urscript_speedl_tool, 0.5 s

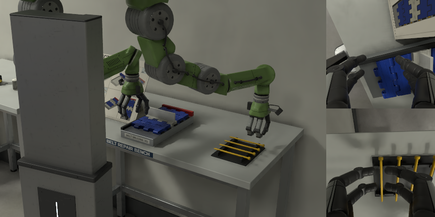R 392 735 1657, 0 100 0, -56 0 -83, 15, tips 18 -16 130, 18 15 131, -18 15 130, -18 -15 131. L -123 704 1814, 0 100 1, 77 0 64, 60, tips 18 38 146, 18 -38 147, -18 -44 147, -18 60 147. Base. Camera 795, 0 35 94, 100 -1 0

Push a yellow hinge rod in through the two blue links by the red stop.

speedl(in_tool([-0.002, 0.003, 0.067, 0.00, 0.00, -0.01]), a=5) # right
rq_move(224) # right
set_thumb([0.000, 0.000, 0.000]) # right
set_index([0.000, 0.000, 0.000]) # right
set_middle([0.000, 0.000, 0.000]) # right
set_ring([0.000, 0.000, 0.000]) # right
speedl(in_tool([0.000, 0.000, 0.000, 0.00, 0.00, 0.00]), a=5) # left
rq_move(135) # left
set_thumb([0.000, 0.000, 0.000]) # left
set_index([0.000, 0.000, 0.000]) # left
set_middle([0.000, 0.000, 0.000]) # left
set_ring([0.000, 0.000, 0.000]) # left
set_base([0.000, 0.000, 0.000])
